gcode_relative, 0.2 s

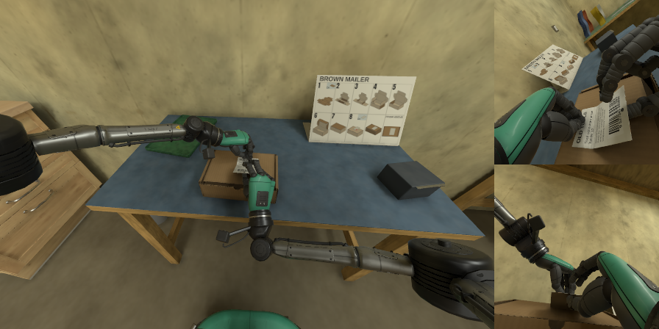R 504 26 923, 92 34 -20, 29 -27 92, 21, tips 13 26 125, 23 61 126, 6 62 125, -10 41 59, -22 40 53. L 597 25 892, 15 -31 -94, -36 87 -34, 0, tips 14 -50 121, 22 -52 126, 4 -48 123, -12 -51 122, -28 -53 109. Base. Head 3 36. Camera 146 4 1288, 72 4 -69, 5 -100 -1

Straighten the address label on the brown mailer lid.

T1 G91 G1 X-8.7 Y-3.3 Z1.1 A0.0 B0.0 C0.0 S23.9
T1 M100 (ring) 0.1 -1.6 3.9
T1 M100 (little) 0.8 -1.5 1.8
T2 G91 G1 X0.1 Y-0.2 Z-1.0 A0.0 B0.0 C0.0 S0.2
